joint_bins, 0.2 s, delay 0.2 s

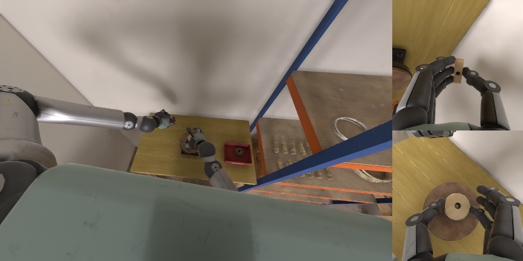R joints -9 0 -41 106 13 -53 60, 464 97 127, 58 41 -71, 74 -63 24, 61, tips 0 -34 145, 23 45 147, 0 45 146, -23 28 147. L joints 77 59 -125 113 1 -43 -39, 561 252 155, 70 -12 -71, 64 56 53, 11, tips 0 16 145, 23 -12 146, 0 -12 147, -23 -12 146. Torso joints 900. Base. Camera 120 13 810, 50 8 -86, 16 -99 0

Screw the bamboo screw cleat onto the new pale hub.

127 128 129 125 127 131 129 93 128 128 128 128 128 128 128 128 128 128 128 128 128 128 128 128 128 128 128 0 128 128 128 128 128 128 128 128 128 128 128 128 128 128 128 128
